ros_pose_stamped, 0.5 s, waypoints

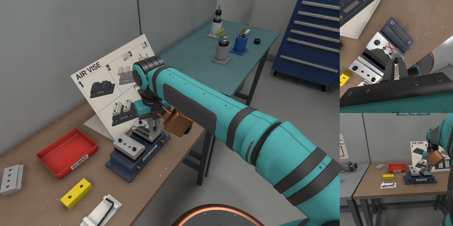R 393 -211 974, 0 0 -100, -73 -69 0, 12. Camera 165 256 1525, 25 -69 -68, -94 -34 0
pose: {position: {x: 0.3926, y: -0.2108, z: 0.9740}, orientation: {x: -0.918, y: 0.396, z: 0.001, w: 0.000}}
gripper: {position: 0.0119}

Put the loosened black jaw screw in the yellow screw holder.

pose: {position: {x: 0.3934, y: -0.2107, z: 0.9979}, orientation: {x: -0.919, y: 0.393, z: 0.002, w: -0.001}}
gripper: {position: 0.0001}
